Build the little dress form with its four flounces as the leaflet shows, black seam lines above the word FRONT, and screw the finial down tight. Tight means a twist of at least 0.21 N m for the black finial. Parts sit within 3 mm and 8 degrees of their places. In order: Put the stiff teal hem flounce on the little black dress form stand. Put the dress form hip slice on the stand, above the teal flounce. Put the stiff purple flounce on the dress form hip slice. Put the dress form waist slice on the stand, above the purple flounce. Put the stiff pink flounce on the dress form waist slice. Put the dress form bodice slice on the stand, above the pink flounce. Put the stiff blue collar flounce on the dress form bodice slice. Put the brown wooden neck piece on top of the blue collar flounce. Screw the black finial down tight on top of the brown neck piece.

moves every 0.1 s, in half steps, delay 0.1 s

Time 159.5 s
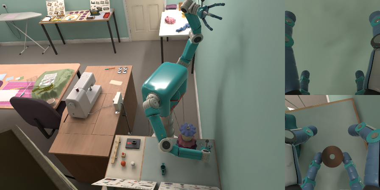C544 R588863451524572565549549428055t500461623i540500623m500530627r470500627e507806431 L597631538573513433444454431126t500573623i573500623m500427623r427500623e582689595

R494436502
R494412502
R492400507
R492392507
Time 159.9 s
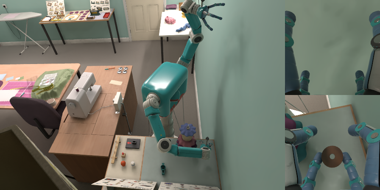C544 R587853452524572565549549428055t500461623i540500623m500530627r470500627e504801428 L597631538573513433444454431126t500573623i573500623m500427623r427500623e582688595

R492390507
R490390507500500502500
R486392507e491446483
R479392512e483444483
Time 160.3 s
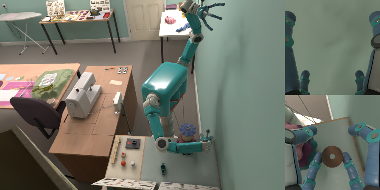C544 R585830453523572565549549428055t500461623i540500623m500530627r470500627e501791423 L597631538573513433444454431126t500573623i573500623m500427623r427500623e582688595

R471394516
R466400523
R458406527
R446414532
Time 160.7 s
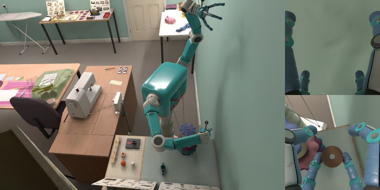C544 R580808456523572565549549428055t500461623i540500623m500530627r470500627e496779420 L597631538573513433444454431126t500573623i573500623m500427623r427500623e582689595

R436420535
R431432539
R429444541
R429470541500498502500
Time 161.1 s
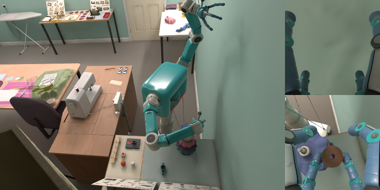C544 R567792464523573565549549428055t500461623i540500623m500530627r470500627e485771419 L597631538573513433444454431126t500573623i573500623m500427623r427500623e582689595

R437494537e440474506
R460512525
R481520511
hold
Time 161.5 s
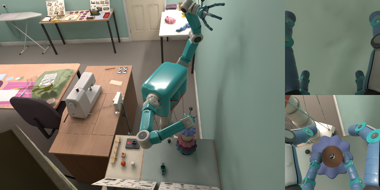C544 R554789471523573565549549428055t500461623i540500623m500530627r470500627e474766420 L597631538573513433444454431126t500573623i573500623m500427623r427500623e582689595

R500502500
R500498500
hold
hold
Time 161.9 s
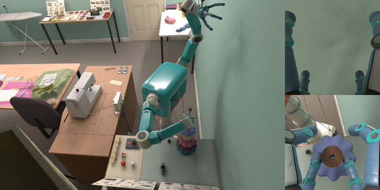C544 R554792471522573565549549428055t500461623i540500623m500530627r470500627e473766420 L597631538573513433444454431126t500573623i573500623m500427623r427500623e582689595

R500502498
R500508498502502500500
R500512500
R498514500
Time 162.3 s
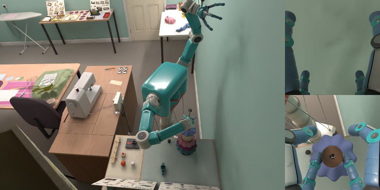C544 R554793471523572565548550428055t500461623i540500623m500530627r470500627e473767420 L597631538573513433444454431126t500573623i573500623m500427623r427500623e582689595

R500514500
R500514500
R500514500
R498516500
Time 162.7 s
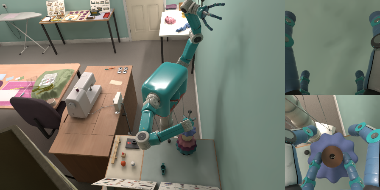C544 R554797471523572565548550428055t500461623i540500623m500530627r470500627e472768420 L597631538573513433444454431126t500573623i573500623m500427623r427500623e582689595

R498516502
R498516502
R500516500
R500516500
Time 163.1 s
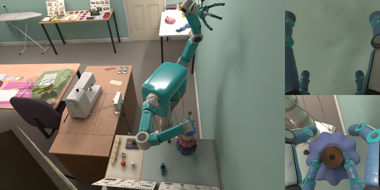C544 R554801471523572565548550428055t500461623i540500623m500529626r471500627e472770420 L597631538573513433444454431126t500573623i573500623m500427623r427500623e582689595

R498514500
R498510500
R500504500
hold
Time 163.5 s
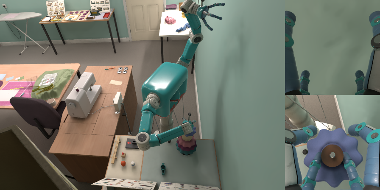C544 R554804471523572565548550428055t500461623i540500623m500529626r471500627e471771420 L597631538573513433444454431126t500573623i573500623m500427623r427500623e582689595

hold
hold
Rm500496499r504500499
R498496502m500500501r501500500
Rt500498500i502500500m500502500r499500500
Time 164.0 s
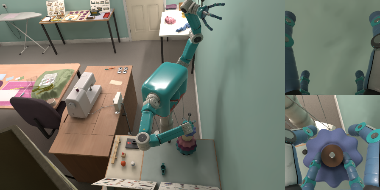C544 R554804471523572565548550428055t500461623i540500623m500529626r470500627e472772420 L597631538573513433444454431126t500573623i573500623m500427623r427500623e582689595

Rt500497500i503500500m500502499r497500499
Rt500495500i505500500m500503499r496500499
R500496500t500492500i508500500m500509498r490500498
Rt500487500i513500500m500521497r479500497
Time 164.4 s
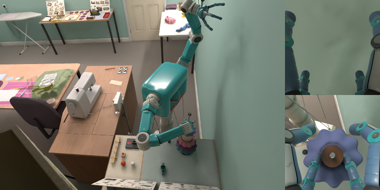C544 R554804471523572565548550428061t500458623i542500623m500532626r468500626e471772420 L597631538573513433444454431126t500573623i573500623m500427623r427500623e582689595

Rt500491500i509500499m500517497r483500497
Rt500497500i503500499m500511498r490500498
Rt500503500i497500500m500503499
R498482498i497500500
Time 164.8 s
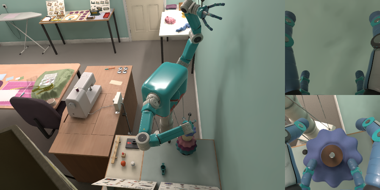C544 R554804471523572565548550428089t500447623i552500623m500549624r450500623e472772420 L597631538573513433444454431126t500573623i573500623m500427623r427500623e582689595

R495456492r501500500
R493438482
R488436471
R488446469
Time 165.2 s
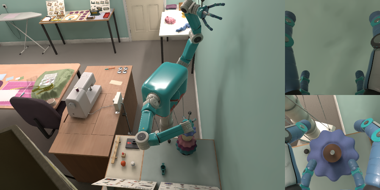C544 R553797469523572565548550428086t500450623i550500623m500550623r450500623e471768420 L597631538573513433444454431126t500573623i573500623m500427623r427500623e582689595

R490466479
R495484490
hold
R500496500
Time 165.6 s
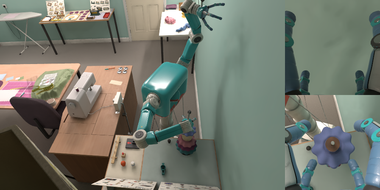C544 R552789464523572565548550428086t500450623i549500623m500550623r451500623e469765421 L597631538573513433444454431126t500573623i573500623m500427623r427500623e582689595

hold
hold
B498500496
B493500483
R496496502 B486501465
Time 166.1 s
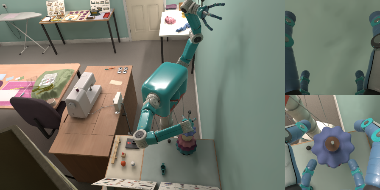C544 R552789464523572565548550428086t500450623i549500623m500550623r451500623e468765421 L597631538572514432444454431126t500573623i573500623m500427623r427500623e582689595

R490494503 B479500452
L489496506 B475498446
B474497438
B477496433
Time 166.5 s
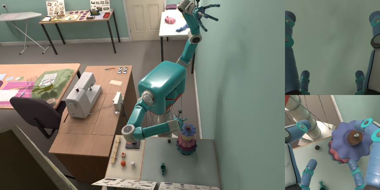C544 R534789467530572562539550423086t500450623i549500623m500550623r451500623e447765434 L587631536564513424436454438126t500573623i573500623m500427623r427500623e579689594

B481496439
R500498500 B486495454
B493494472
hold
